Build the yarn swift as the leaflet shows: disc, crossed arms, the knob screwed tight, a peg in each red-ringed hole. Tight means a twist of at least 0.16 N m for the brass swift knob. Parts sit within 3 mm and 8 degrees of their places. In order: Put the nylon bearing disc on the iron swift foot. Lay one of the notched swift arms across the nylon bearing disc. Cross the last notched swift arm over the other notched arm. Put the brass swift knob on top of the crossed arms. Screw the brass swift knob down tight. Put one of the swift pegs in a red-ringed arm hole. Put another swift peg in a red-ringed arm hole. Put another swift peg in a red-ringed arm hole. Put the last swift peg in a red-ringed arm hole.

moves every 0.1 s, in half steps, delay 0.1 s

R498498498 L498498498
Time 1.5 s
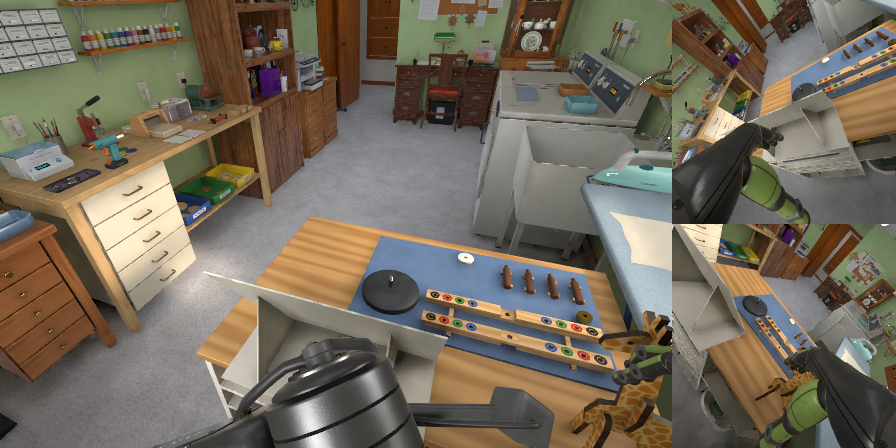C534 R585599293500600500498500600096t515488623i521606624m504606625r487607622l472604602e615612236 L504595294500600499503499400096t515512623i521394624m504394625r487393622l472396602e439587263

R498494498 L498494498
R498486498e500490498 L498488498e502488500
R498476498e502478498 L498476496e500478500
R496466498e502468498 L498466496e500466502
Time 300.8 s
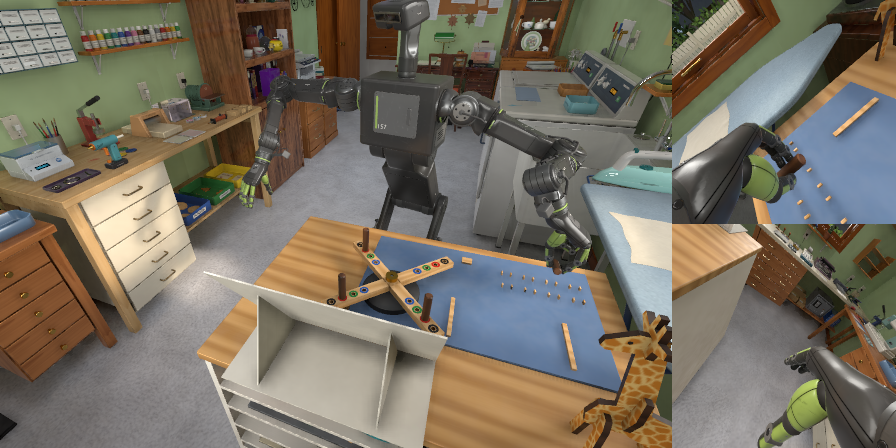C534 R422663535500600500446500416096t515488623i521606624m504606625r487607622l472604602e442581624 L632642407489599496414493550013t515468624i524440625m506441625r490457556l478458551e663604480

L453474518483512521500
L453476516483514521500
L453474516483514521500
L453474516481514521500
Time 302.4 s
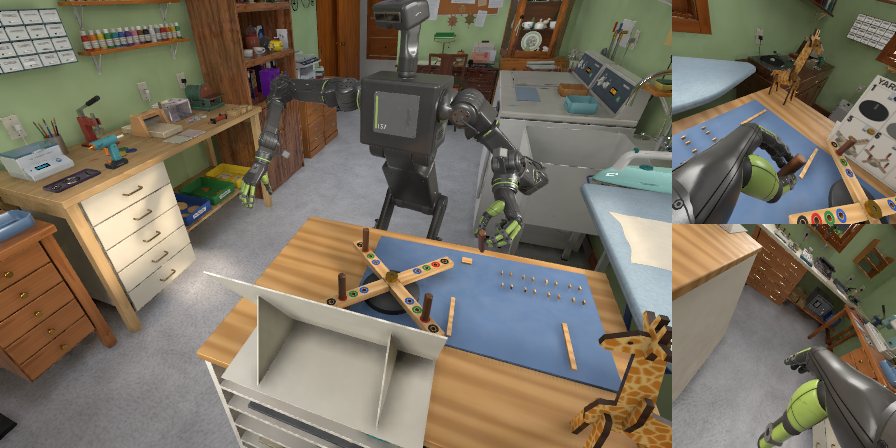C534 R422663535500600499446500416096t515488623i521606624m504606625r487607622l472604602e442581624 L588628419429562467450487585013t515468624i524440625m506441625r490457556l478458551e658632503

L452498514481512521500
L452498514481514521500e481526533
L452498514483514521500
L454500512483514521500
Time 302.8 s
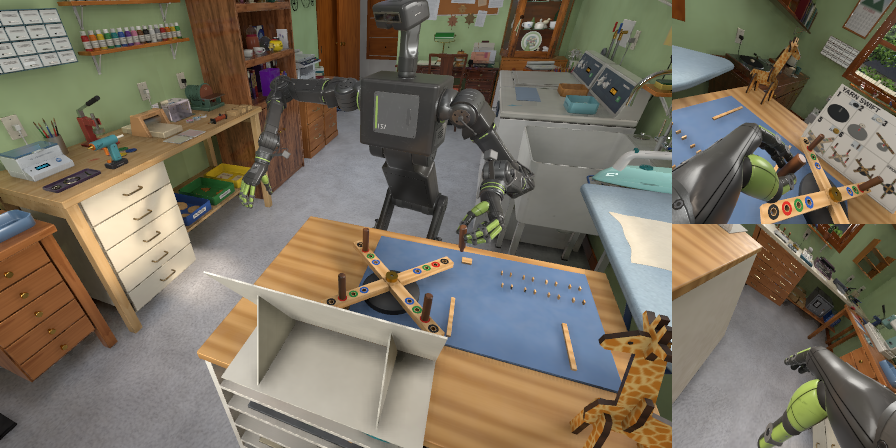C534 R422663535500600500446500416096t515488623i521606624m504606625r487607622l472604602e442581624 L577628422417545468460492591013t515468624i524440625m506441625r490457556l478458551e653639510

L456504509483512521500
L458510509485510519500
L468520509488508514500
L482532505492506508500
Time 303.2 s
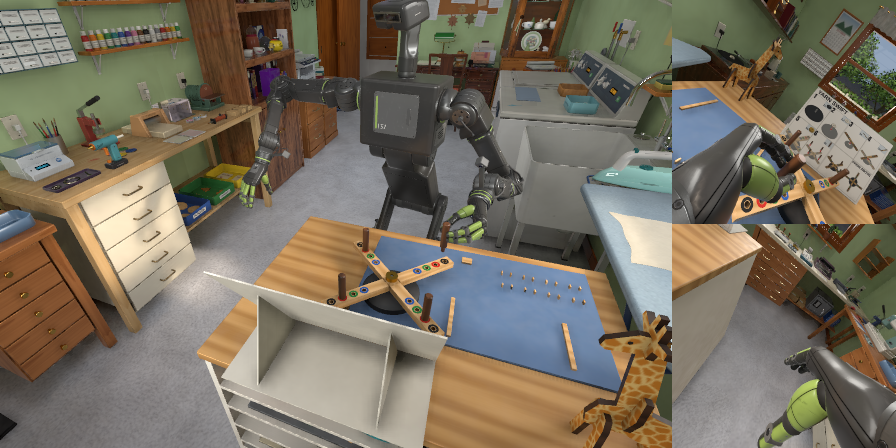C534 R422663535500600499446500416096t515488623i521606624m504606625r487607622l472604602e442581624 L567628424409530470468498595013t515468624i524440625m506441625r490457556l478458551e648644516

L494536502
L500528500
L502518500
hold
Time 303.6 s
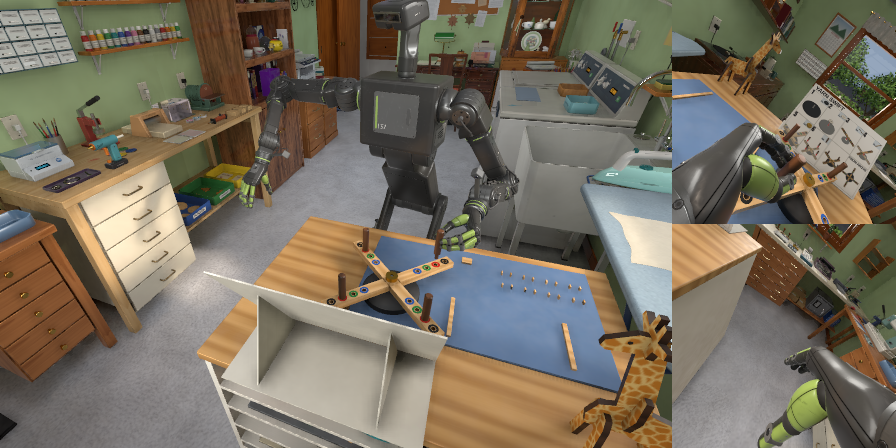C534 R422663535500600499446500416096t515488623i521606624m504606625r487607622l472604602e442581624 L566635424408527471470499595013t515468624i524440625m506441625r490457556l478458551e646646520

L502502500
hold
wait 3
L502500496
hold
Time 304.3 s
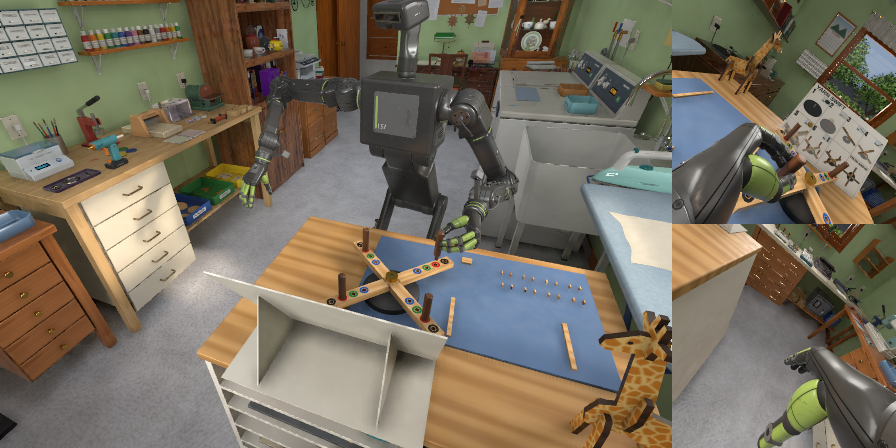C534 R422663535500600499446500416096t515488623i521606624m504606625r487607622l472604602e442581624 L566636424408527471470499595013t515468624i524440625m506441625r490457556l478458551e646646520

hold
L500498500
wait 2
L502504500
L502508498
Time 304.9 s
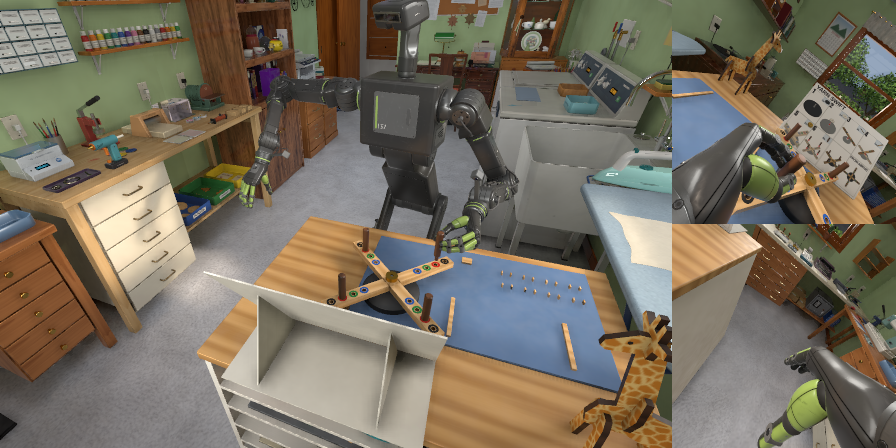C534 R422663535500600499446500416096t515488623i521606624m504606625r487607622l472604602e442581624 L565636424408527472470499595013t515468624i524440625m506441625r490457556l478458551e646646520

L502510498
L502510500
L502510500
L502508500
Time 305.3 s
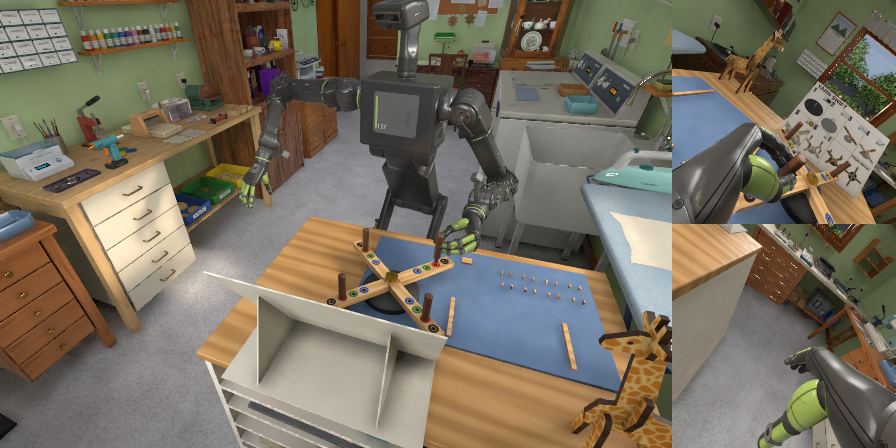C534 R422663535500600499446500416096t515488623i521606624m504606625r487607622l472604602e442581624 L566638424408527472470499595013t515468624i524440625m506441625r490457556l478458551e646646521

hold
hold
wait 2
L502502500
L500504500
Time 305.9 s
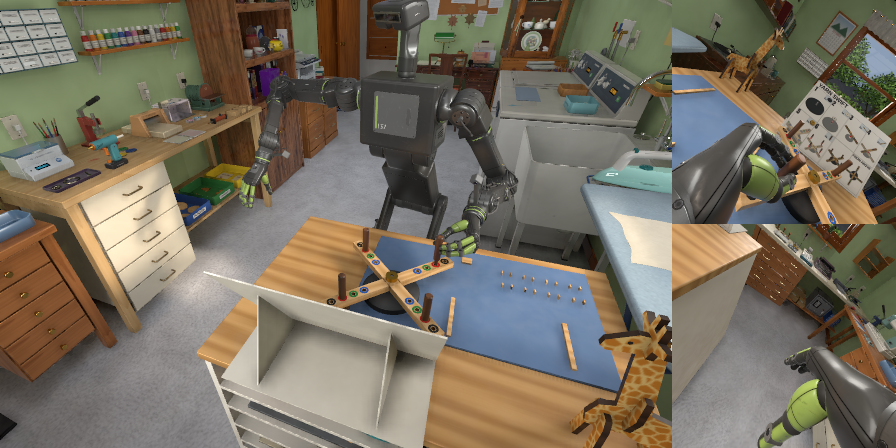C534 R422663535500600499446500416096t515488623i521606624m504606625r487607622l472604602e442581624 L566639424408527472470499595013t515468624i524440625m506441625r490457556l478458551e646646521

L500506500
L502506498
L502506500
L502506500
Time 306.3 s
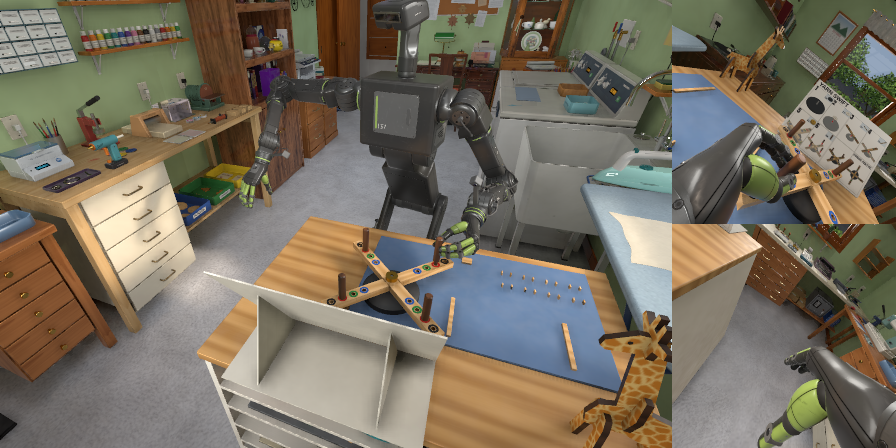C534 R422663535500600499446500416096t515488623i521606624m504606625r487607622l472604602e442581624 L566640424408527471470499595013t515468624i524440625m506441625r490457556l478458551e646646521

L502506500
L502506498
L502506498
L502506500
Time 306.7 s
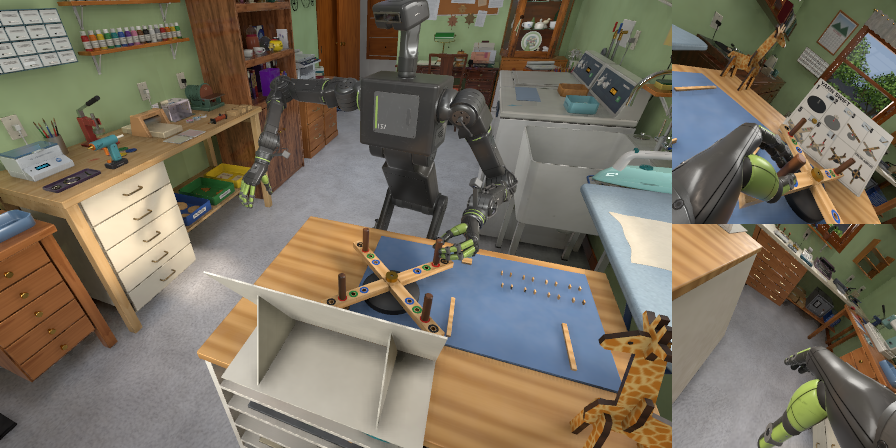C534 R422663535500600499446500416096t515488623i521606624m504606625r487607622l472604602e442581624 L566642424408527471470499595013t515468624i524440625m506441625r490457556l478458551e646646522

L500506500
L500506500
L502506500
L502506500
